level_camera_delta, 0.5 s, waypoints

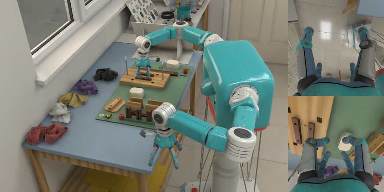R -67 1095 1810, -5 100 1, -74 -3 -68, 45, tips 0 -29 123, 29 0 123, 0 29 123, -29 0 123. L 29 1004 1024, 0 100 0, -54 0 84, 126, tips 0 73 123, 73 0 123, 0 -73 123, -73 0 123. Base. Camera 1224, -3 57 82, 100 6 0

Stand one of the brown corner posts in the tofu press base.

R480486299500448494501t500500500i500500500m500500500r500500500 L500501500 B500500500
